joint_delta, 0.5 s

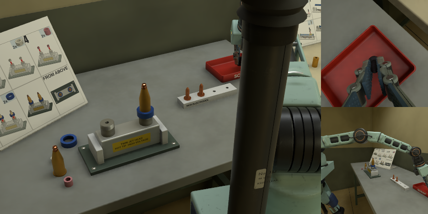R joints 15 74 -2 37 3 40 -2, 825 -225 49, 46 -12 -88, -27 -96 -1, 11. Torso joints 405. Base. Camera -476 335 775, 82 -17 -55, -21 -98 -2

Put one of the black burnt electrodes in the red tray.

R500510500495500495500523 B500500500
